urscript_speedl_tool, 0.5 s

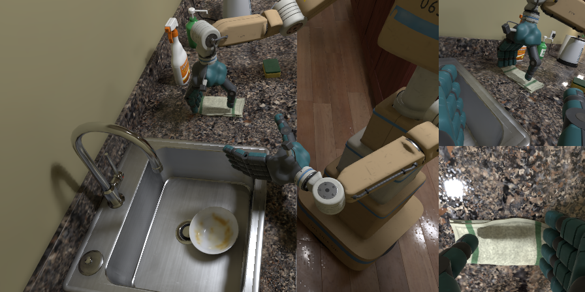R -83 724 823, -1 100 0, -99 -1 17, 102, tips 0 -68 181, 43 60 184, 14 60 184, -14 60 184, -43 60 184. L 62 661 566, -57 11 81, 78 -23 58, 156, tips 0 97 180, 43 -93 183, 14 -93 183, -14 -93 183, -43 -93 183. Camera 1650, -6 77 64, 100 8 0

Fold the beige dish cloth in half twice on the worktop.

speedl(in_tool([0.000, -0.002, 0.024, 0.00, 0.00, 0.00]), a=5) # right
rq_move(153) # right
set_thumb([0.000, 0.028, 0.000]) # right
set_index([0.000, -0.034, 0.000]) # right
set_middle([0.000, -0.034, 0.000]) # right
set_ring([0.000, -0.034, 0.000]) # right
set_little([0.000, -0.034, 0.000]) # right
speedl(in_tool([0.000, 0.000, 0.000, 0.00, 0.00, 0.00]), a=5) # left
rq_move(0) # left
set_thumb([0.000, 0.000, 0.000]) # left
set_index([0.000, 0.000, 0.000]) # left
set_middle([0.000, 0.000, 0.000]) # left
set_ring([0.000, 0.000, 0.000]) # left
set_little([0.000, 0.000, 0.000]) # left
